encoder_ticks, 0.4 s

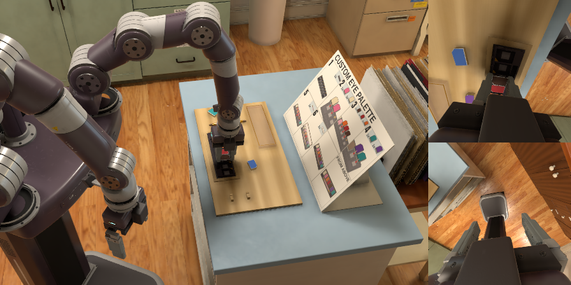R joints -12 2 22 125 0 31 12, 323 -130 247, 0 0 -100, 0 -100 0, 94. L joints 24 52 16 103 -16 13 -68, 376 344 35, -7 3 -100, -86 -51 4, 33. Torso joints 833. Base. Camera 702 -606 1153, -25 64 -73, 93 36 0
1910,2071,2298,3475,2049,2397,2185,94,2318,2639,2233,3215,1872,2191,1277,33,833,0,0,2048

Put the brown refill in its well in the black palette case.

1911,2071,2298,3474,2049,2398,2185,94,2346,2646,2223,3252,2053,2118,1071,0,832,0,0,2048
